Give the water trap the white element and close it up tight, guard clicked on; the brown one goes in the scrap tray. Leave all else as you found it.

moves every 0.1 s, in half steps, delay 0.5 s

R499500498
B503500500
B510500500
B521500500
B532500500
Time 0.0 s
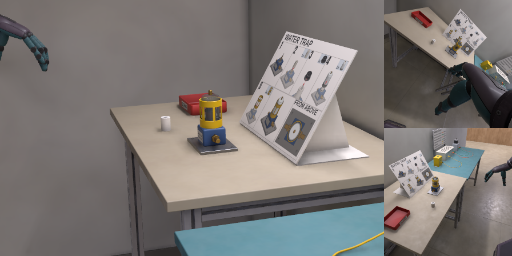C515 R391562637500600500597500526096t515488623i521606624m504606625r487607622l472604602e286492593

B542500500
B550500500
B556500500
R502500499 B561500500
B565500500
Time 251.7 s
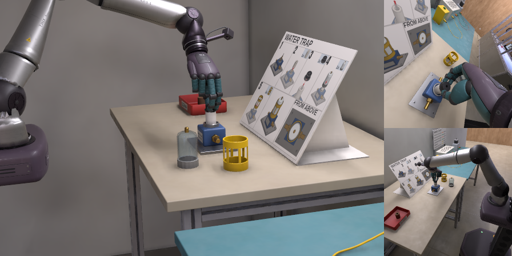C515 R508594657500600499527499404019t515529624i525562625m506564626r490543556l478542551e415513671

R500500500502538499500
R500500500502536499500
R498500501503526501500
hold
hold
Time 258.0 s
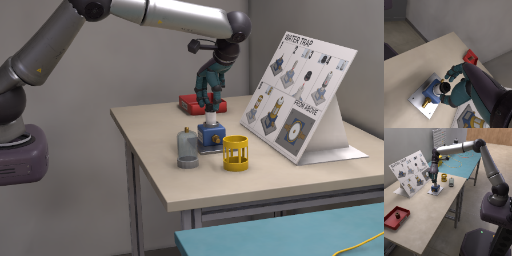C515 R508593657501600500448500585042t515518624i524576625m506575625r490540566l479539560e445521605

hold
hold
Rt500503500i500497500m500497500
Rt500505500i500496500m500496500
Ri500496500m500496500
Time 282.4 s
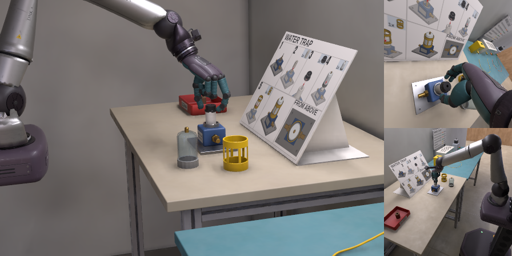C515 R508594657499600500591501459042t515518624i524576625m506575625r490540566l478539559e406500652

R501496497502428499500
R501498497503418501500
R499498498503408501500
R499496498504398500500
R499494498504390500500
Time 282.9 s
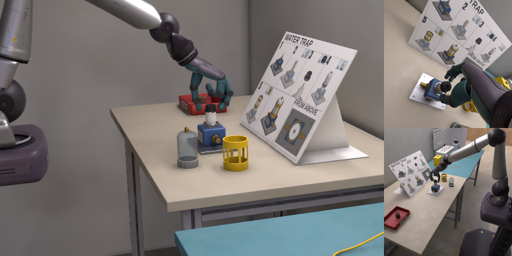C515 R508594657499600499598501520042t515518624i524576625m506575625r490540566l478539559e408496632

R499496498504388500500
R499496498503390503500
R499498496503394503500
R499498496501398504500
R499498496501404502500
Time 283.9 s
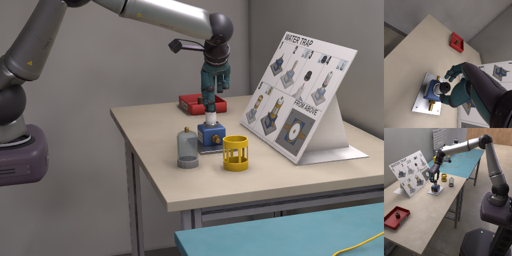C515 R508594657501600500487500599042t515518624i524576625m506575625r490540566l478539559e436513603

R497500499501460502500
R497500499500480500500
hold
hold
Rt500503500i500497500m500496500
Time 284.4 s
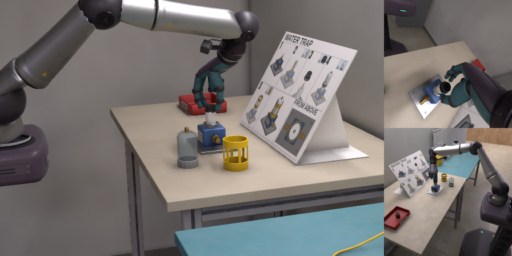C515 R508594657500600500430500571042t515518624i524576625m506575625r490540566l478539559e450526607

Rt500504500i500495500m500495500
Rt500504500m500495500
Rt500504500i500496500m500495500
Rt500504500i500496500m500495500
Ri500496500m500495500
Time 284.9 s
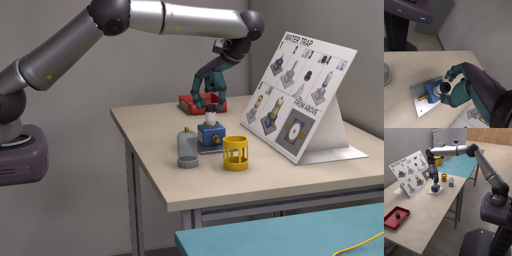C515 R508594657500600500418500558042t515518624i524576625m506575625r490540566l478539559e452529610

Rt500504500i500496500m500495500
Rt500504500i500496500m500495500
Rt500504500i500496500m500499500
Rt500499500i500496500
Ri500496500m500500499
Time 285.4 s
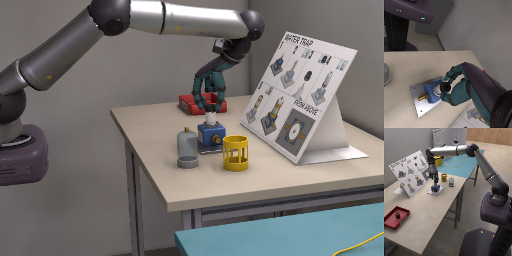C515 R508594657500600500418500558029t515524624i524569625m506567625r490540566l478539559e453529610

Rt500501499i499500500m500499499
Rt500512498i499496499m500494498r500500499l501500499
R499498498t501522494i498492497m499489496r500500497l501500497
Rt501520494i499491497
Rt502521493i498490496m499488495r500500497
Rr500500497l501501497
Ri498490497
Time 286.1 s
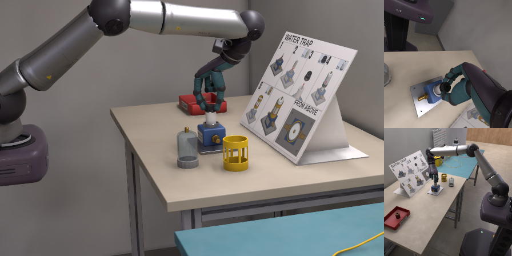C515 R508594657500600500418500558024t515526624i524563625m506565625r490540566l478539559e453529610

Rr500500497
Rr500501497l500500498
hold
R498498501500510500500
R498498501500520500500t501520494r500501498l500501498
R498498501500532500500t501523492i499489496m500486494
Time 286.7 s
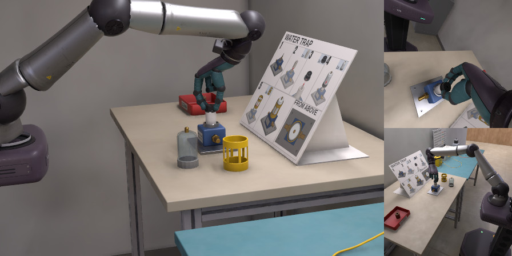C515 R508594657500600500418500558020t515529624i523563625m506565625r490540561l479540554e453529610

R498498501500538500500r500501498
R498498501500542500500t501521493i499490497m500488495r500501499l500501499
R498498501500546500500i498491497
R500498500499550498500r499501499
R500498500499554498500
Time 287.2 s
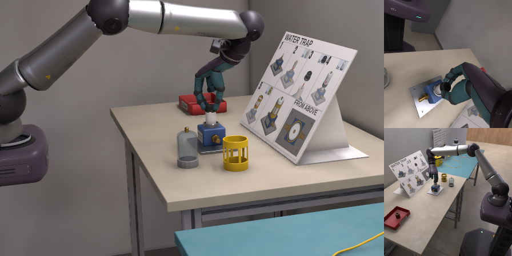C515 R508594657500600500423500564020t516528624i523563625m506565625r490541558l479540552e452528609

R499498498499556498500
R499498498500560500500t502524492i498490497m499486494
R499498498500562500500t502525491i498489496m499485494
R499498498500566500500t503528490i498487496m499484493
R499498498499568498500
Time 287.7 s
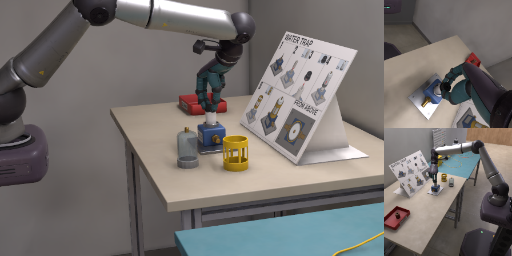C515 R508594657500600500450500586020t515528624i524562625m507565625r490542556l478542551e446522605

R499498498499570498500t503529488i498487495m499483492
R499498498499572498500
R499498498500572500500
R499498498500574500500
R499498498500574500500
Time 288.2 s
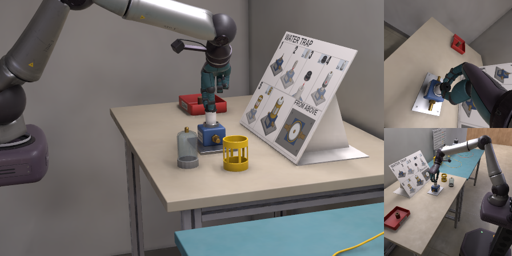C515 R508594657499600500496500600020t515529624i524562625m507565625r489543556l478542551e436513602

R499498496499574498500
R499498496497574499500
R499500496498574501500
R499500496498574501500
R499500496498572501500
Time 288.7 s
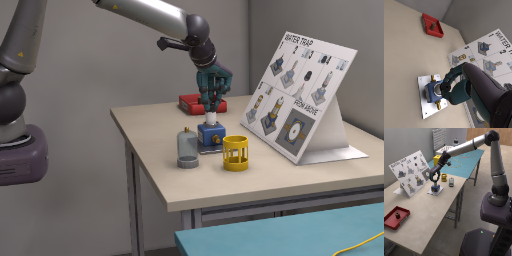C515 R508594657499600501550500587020t515529624i524562625m507565625r489543556l478542551e423504607

R497500497498570501500
R497500497500568500500
R497500497500568500500
R499500496501568502500
R499498496499566503500
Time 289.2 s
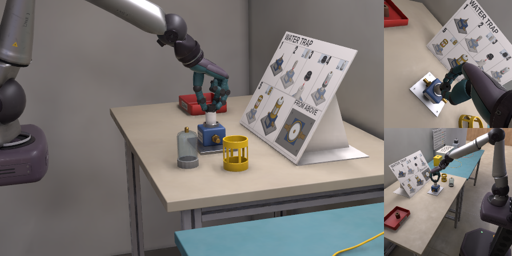C515 R508594657500600500589500545020t515529624i524562625m507565625r489543556l478542551e413497620

R498498494498562501500
R496498495498560501500
R497498497500556500500t503528489m498481491
R497500497501554502500
R497498497501550502500
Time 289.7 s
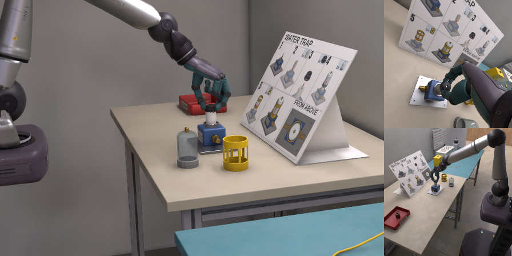C515 R508594657500600501600500494020t515529624i524562625m507565625r489543556l478542551e406496638

R497498497501546502500
R497498497501540502500
R497498497501536502500
R497498497501526502500
hold
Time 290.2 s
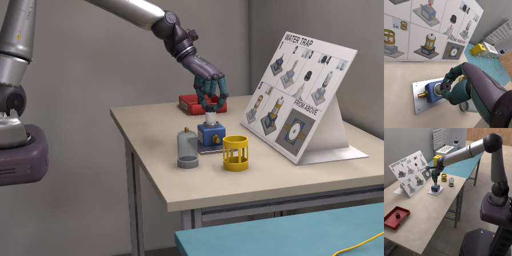C515 R508594657501600500588499452020t516529624i524563625m506565625r489543556l478542551e405500652

R495498498501506502500
hold
hold
R495498498501508502500
R495498498501516502500
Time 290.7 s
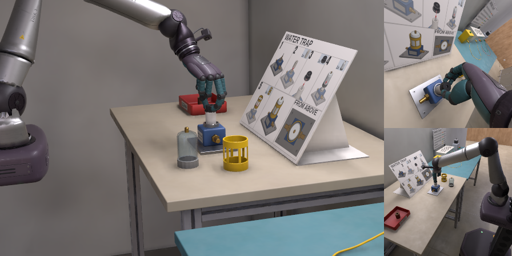C515 R508594657501600500571499430019t516529624i524562625m505565625r489543556l478542551e407503660

R497498497501524502500
R497498497501528502500t501528489
R497498499501532502500
R497498499503536501500
R497498497503540501500
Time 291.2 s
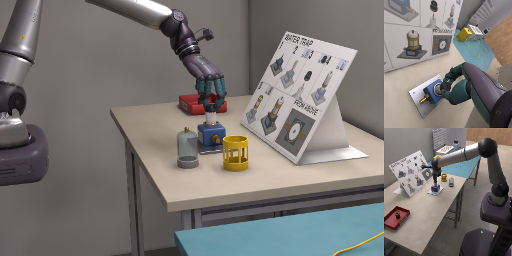C515 R508594657501600499568499427019t516529624i524563625m505565625r489543556l478542551e407504661

R497498497503542501500
R497498499501544502500
R497498499501546502500
R497498499501546502500
R495500498503546501500
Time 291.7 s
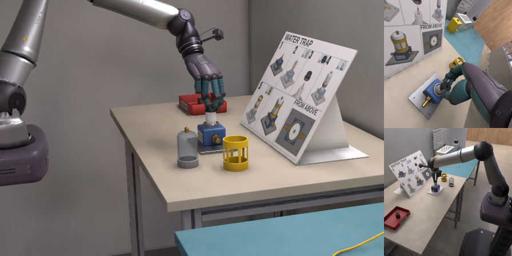C515 R509594657501600499549499413019t516529624i524562625m505565625r489543556l478542551e410508666

R495500498503544501500t501528490
R495498498503544501500
R496500500501542502500
R496500500501540502500
R496500500503536501500
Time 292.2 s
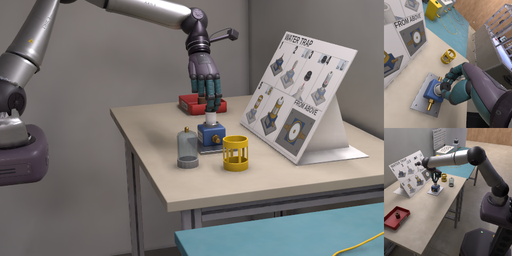C515 R509594657501600499517499401019t516529624i524562625m505565625r489543556l478542551e416514672

R496500500503532501500
R496500500503528501500
R496500500503524501500
R496500500503516501500
Rt500528489
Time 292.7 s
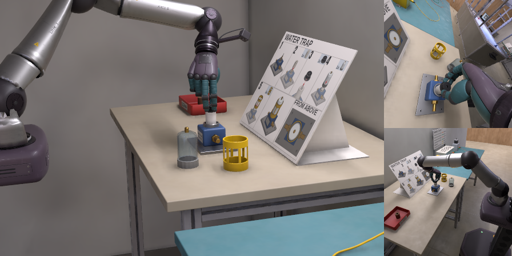C515 R508594657500600499483499401019t516529624i524562625m505565625r489543556l478542551e424521674

hold
hold
Rt500515496i499493498m500490496
Rt501500500i500499500m500499500
Rt500498500i500502500m500502500
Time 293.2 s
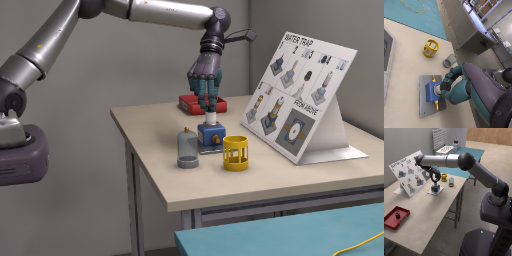C515 R508594657500600499465499406020t516529624i524562625m505565625r489543556l478542551e429525674

Rt500496500i500504500m500505500
R498500501t499490500i500510500m500511500r500499502l500499501
Rt499489500i500512500r501497503l501498505
Rt499493500i499509500m501506500r500498506l500499504
Rt500498500i499503500m501501500r500499504l501498504
Rr500500503l501499505
Rt500501500r500500502l501499504
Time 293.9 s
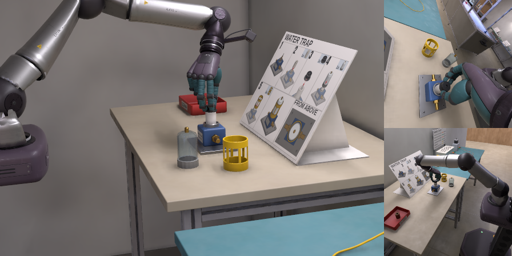C515 R508594657500600499465499406026t516526624i525566625m505568625r489543556l478542551e429525674

Rr500500502
Rr500500502
Rr500500502l500500501
Rr500500502
Rr500500502
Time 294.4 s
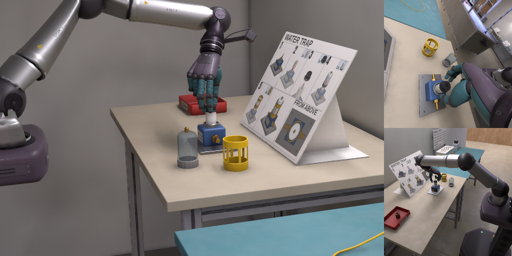C515 R508594657500600500465500406043t515518625i524576625m506575625r490540562l479539557e429525674

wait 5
R499498498500478500500
R499498498500456500500
R497496499500434500500
R497496497500420500500
R499498496500408500500
R499498496502398499500
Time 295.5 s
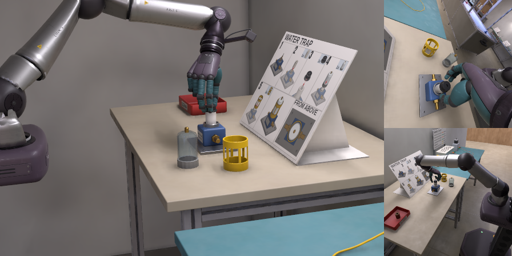C515 R508594657500600500466500406042t515518625i524575625m506575625r490540566l479539560e429525674

R499498496501390497500
R497498497501384497500
R496500500499380498500
R496498500500382500500
R497498497502390499500
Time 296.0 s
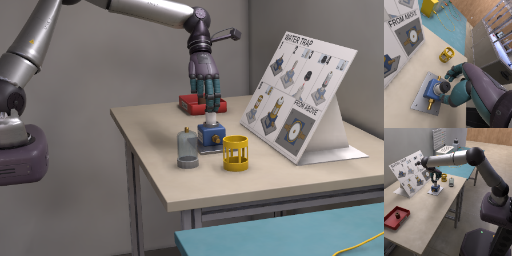C515 R508594657499600500522500402042t515518625i524575625m506575625r490540566l479539560e418515672

R499498496502400499500
R500498496501412497500
R501498497501420497500
R500496496501428497500
R500496496502432499500
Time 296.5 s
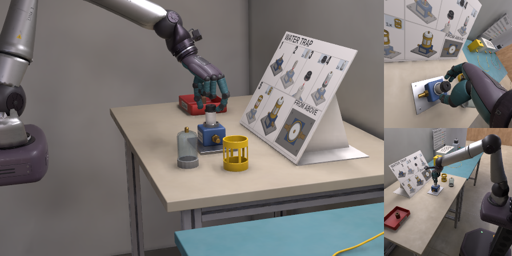C515 R508594657499600500590501457042t515518625i524575625m506575625r490540566l479539560e406501655

R500494496504442499500
R499496498504462499500
hold
R498498501
hold
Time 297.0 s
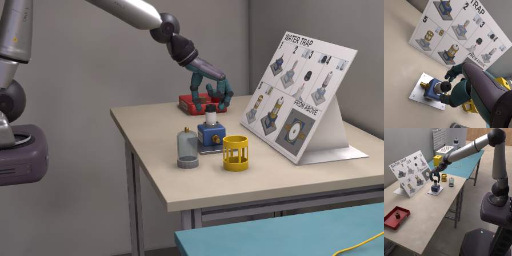C515 R508595657499600499598501521042t515518625i524575625m506575625r490540566l479539560e408496634

hold
Rt500505500i500495500m500495500
hold
Rt500505500i500495500m500495500
Rt500505500i500495500m500495500
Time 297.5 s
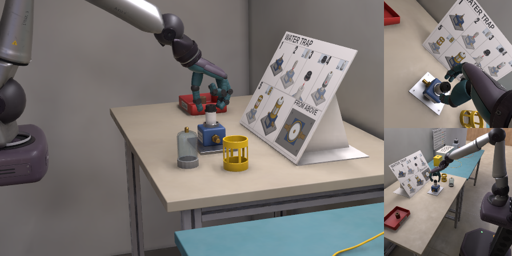C515 R508594657500600500591500542042t515518625i524575625m506575625r490540566l479539560e411496624

Rt500504500i500495500m500495500
Rt500504500i500495500m500495500
Rt500505500i500495500m500494500
Rt500505500i500495500m500494500
Rt499500500i500495500m500499500
Rt500508498i499497499m500495498
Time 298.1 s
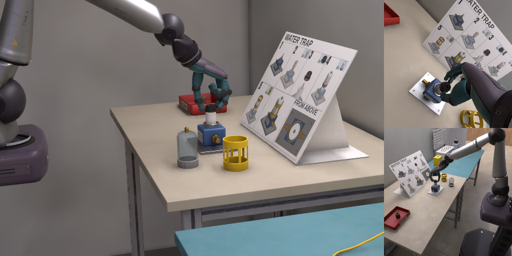C515 R508594657500600500591500541031t515523625i524570625m506569626r490540566l479539560e411496624

Rt501520493i498492497m499490495r500500497l501501498
Rt503528489i498488495m499486493
Rt502522492i499490496m499488494r500500497l501500497
Rt503522493i499490497m500486494r500500497l501500497
Rr500500497
Rr500500497l500500498
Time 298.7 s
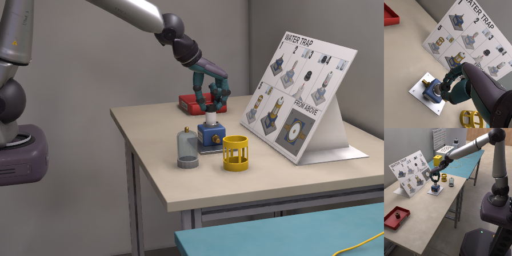C515 R508594657500600500591500541022t515527625i524563626m506565626r490540566l479539560e411496624

Rt502522493r500500497l500500498
hold
Rr500501497l500501498
R497498499500506500500
R497498499500512500500
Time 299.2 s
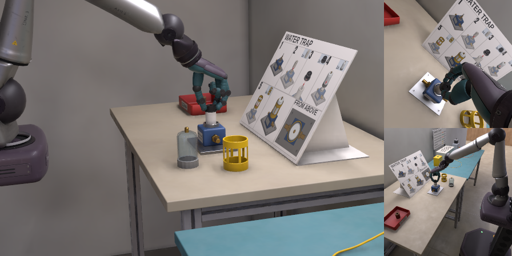C515 R508594657500600500591500541020t515529624i524563625m506565626r490540561l479539556e411496624

R497498499500518500500r500501499l500501498
R497498499500522500500
R499498498500526500500
R499498498500530500500t504522493i498490497r499501499
R499498498501532502500t504525491i498488496m499484493l500501500
R497498499499534503500r499502499
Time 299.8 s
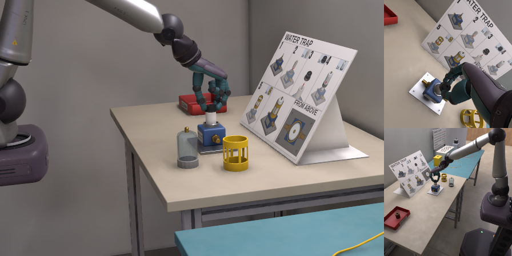C515 R508594657500600500592500538020t515529624i524563625m507565626r490541557l479540553e410496625

R497500499498534501500
R497500499500536500500t504522493i498490497m499485494
R497500499500536500500t504523492i497489496
R499498498500536500500t504526491i497488496m499483493
R499498498500532500500t504529489i497486495m500482492
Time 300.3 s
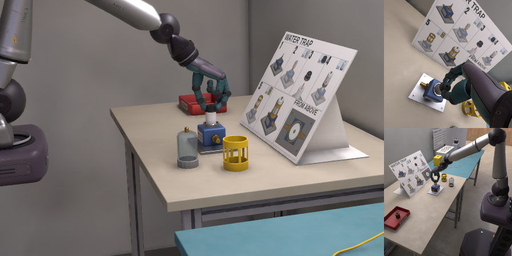C515 R508594657500600500598500519020t515529624i524563625m507565626r490542556l478541551e408496632

R497498499500532500500t505531488i498485495
R497498499500528500500t504523493i498489497m500486494
R497498499500526500500t504522493i498490497
R497498499501522502500t505525491i497488496m498484493
R497498497501520502500t505528490i497486495m499482492
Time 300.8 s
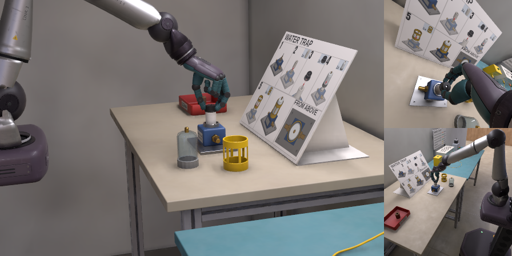C515 R508594657500600500600500492020t515529624i524563625m506565626r490543556l478542551e406497642

Rt505531488i497485494m499481491
Rt505530488
hold
hold
R497498497500506500500
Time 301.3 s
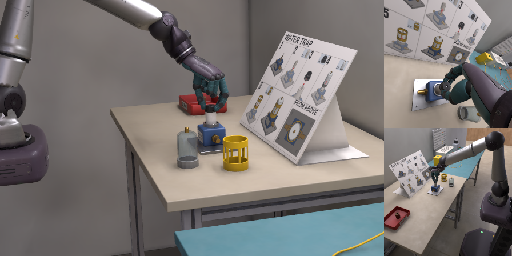C515 R508594657501600500596499470020t515529624i524563626m506565626r490543556l478542551e405498648

R497498497500512500500
R497500497500520500500
R499500496501524502500
R499498496501526502500
R499498496501528502500
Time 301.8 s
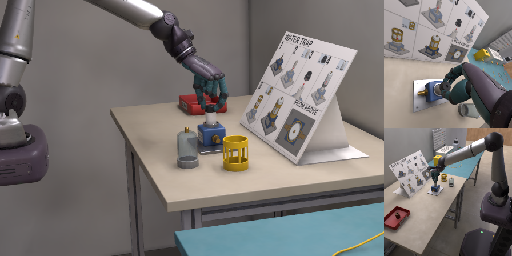C515 R508594657500600500594500465020t515529624i524563625m506565626r490543556l478542551e405499650

R497498497500532500500
R497498497500534500500
R497498499500536500500
R499498496501536502500
R499498496501536502500
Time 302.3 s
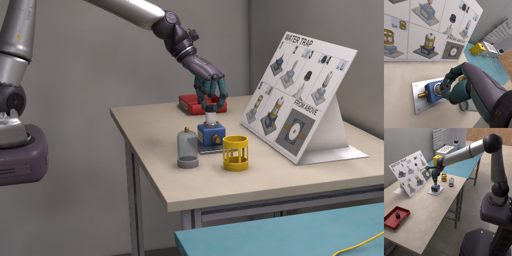C515 R508594657500600500588500453020t515529624i524563625m506565626r490543556l478542551e405500654

R499498496501536502500
R497498497500534500500
R497498497500532500500t509530488
R497498497501530502500
R497498497501528502500
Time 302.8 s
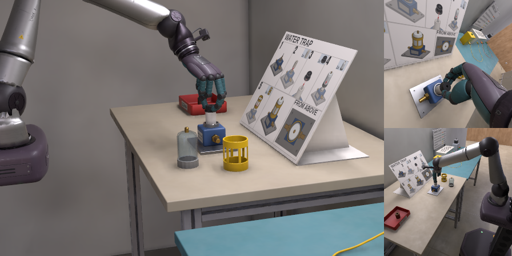C515 R508594657501600500573499432020t513529624i524563625m506565626r490543556l478542551e407504661

R496498495503524501500
R494498496502520499500m499479490
R494500496501514502500
R494500496501508502500
hold
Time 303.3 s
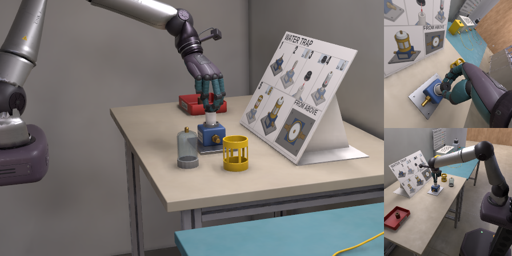C515 R509594657501600499554499416020t513530624i524562625m506566626r490543556l478542551e410508666

hold
R494500496501508502500t504529489
R494500496501514502500
R494500496500520500500
R493500494500524500500
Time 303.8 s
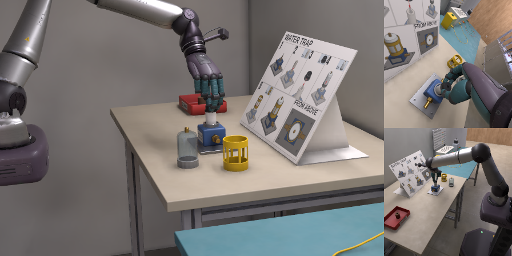C515 R509594657500600499543499410018t516530624i524561625m504566626r490543556l478542551e412510669

R492500497503526501500
R492500497503528501500
R492500497501528502500
R492500497501528502500
R492500497501526502500
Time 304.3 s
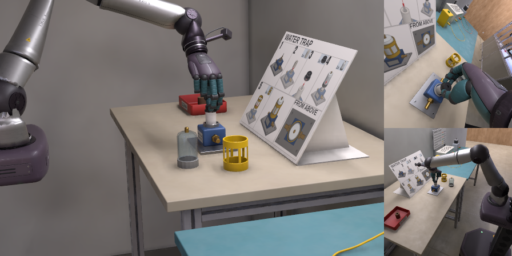C515 R509594657501600499535499406018t515530624i524561625m504566626r490543556l478542551e413511670

R492500497501522502500
hold
hold
R495500498503502501500
hold
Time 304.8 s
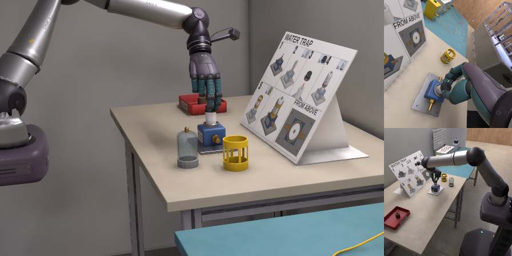C515 R509594657501600499516499401019t514530624i524561625m504566626r490543556l478542551e417515672

hold
R495500498501504502500t508534485i497483494m501477488
R495500498501508502500t508535484m501477487
R495500498502512499500i496482493m502477487
R495500498502514499500t509535484
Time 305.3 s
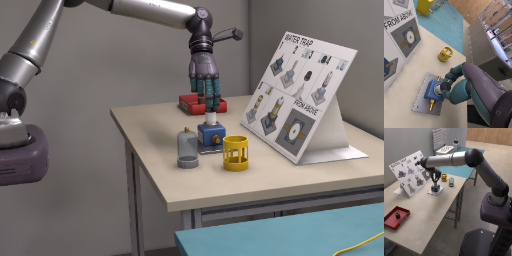C515 R509594657500600499509499400019t513530624i524562625m504565626r490543556l478542551e419517673

R497500497502516499500t508534484i495479491m506482490
R497500497501518502500
R497500497501520502500
R497500497501520502500
R495500498501522502500
R495500498501522502500
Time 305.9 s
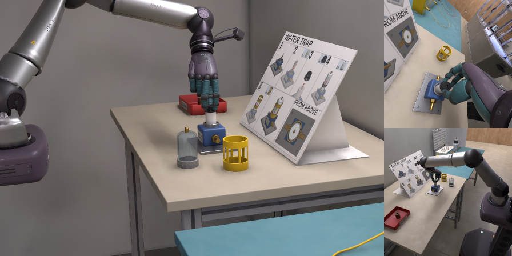C515 R508594657501600499503499400016t514531624i524563625m499560623r490543556l478542551e420518674

R495500498502522499500
R495500498502520499500
R495500498503518501500
R495500498501516502500
R495500498501516502500
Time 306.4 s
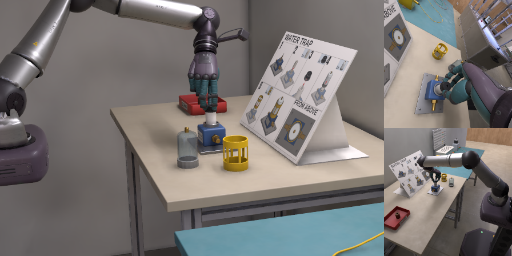C515 R509594657500600499490499401016t512531624i524563625m499560623r490543556l478542551e423521675

R496500500501514502500
hold
R496500500t512536484i497478491
hold
Ri496475490m505486493
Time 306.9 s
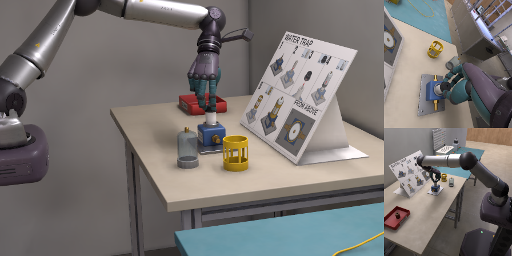C515 R509594657500600500476500403016t511530624i524563625m499560623r490543556l478542551e426523675

Ri494474489m504488494
Rt506527489i495480492m503489494
R509500496501500497500t501509497i503490497m499496498
Rt499499500i509500500m498500500
Rt499497500i505501500m497503500
